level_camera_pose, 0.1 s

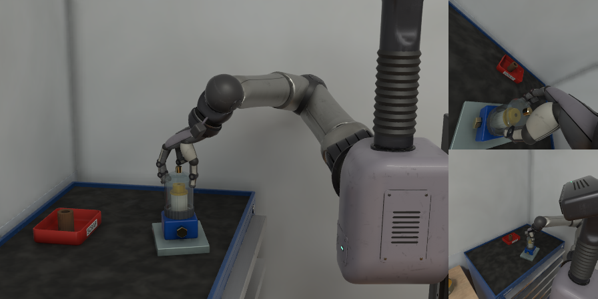R -86 403 1302, 1 100 -1, -85 1 53, 50, tips 14 9 105, 20 72 105, 5 71 105, -8 37 47. Base. Camera 532, 0 25 97, 100 0 0
R478601575501600499415501553050t500500500i500500500m500500500r500500500 B500500500

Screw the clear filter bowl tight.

R478601575500600500466500594036t500509499i499494500m500495500
